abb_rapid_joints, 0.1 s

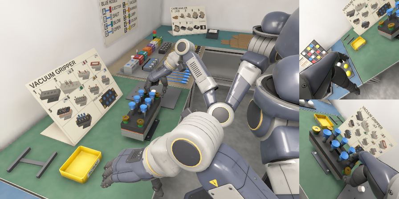R joints -58 48 65 114 -21 -102 -48, 466 -107 937, 0 0 -100, 90 43 0, 36, tips 15 21 125, 24 72 125, 6 72 125, -10 40 64, -21 39 58. L joints -74 -65 113 130 74 -87 14, 336 356 999, 0 0 -100, -100 0 0, 96, tips 15 12 123, 21 -106 124, 4 -106 125, -13 -107 122, -28 -104 102. Torso joints 555. Base. Camera 210 572 1411, 32 -75 -57, -92 -40 0
T_ROB_R: MoveAbsJ [-57.7,47.7,65.3,114.1,-21.3,-101.8,-47.8], vmax, fine, tool0;
T_ROB_R: g_MoveTo 36.1;
T_ROB_R: Set_thumb [15.2,21.1,124.5];
T_ROB_R: Set_index [23.9,72.4,125.1];
T_ROB_R: Set_middle [6.1,71.9,125.0];
T_ROB_R: Set_ring [-10.0,39.7,63.9];
T_ROB_R: Set_little [-21.3,38.6,57.6];
T_ROB_L: MoveAbsJ [-73.7,-65.0,113.2,130.4,73.8,-87.4,14.2], vmax, fine, tool0;
T_ROB_L: g_MoveTo 96.0;
T_ROB_L: Set_thumb [15.0,12.0,123.1];
T_ROB_L: Set_index [21.1,-105.6,124.2];
T_ROB_L: Set_middle [4.0,-106.2,125.3];
T_ROB_L: Set_ring [-12.6,-106.9,121.5];
T_ROB_L: Set_little [-28.2,-104.4,102.2];
Set_torso [555.4];
Set_base [0.0,0.0,0.0];

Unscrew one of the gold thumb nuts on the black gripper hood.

T_ROB_R: MoveAbsJ [-68.4,47.4,66.2,115.7,-38.1,-90.5,-22.7], vmax, fine, tool0;
T_ROB_R: Set_thumb [15.3,21.1,123.7];
T_ROB_R: Set_index [23.9,73.2,125.1];
T_ROB_R: Set_middle [6.0,72.0,124.9];
T_ROB_R: Set_ring [-10.0,39.7,65.2];
T_ROB_R: Set_little [-21.2,38.6,58.2];
T_ROB_L: MoveAbsJ [-73.7,-65.1,113.4,130.3,73.9,-87.5,14.3], vmax, fine, tool0;
Set_base [-0.2,-0.1,0.0];
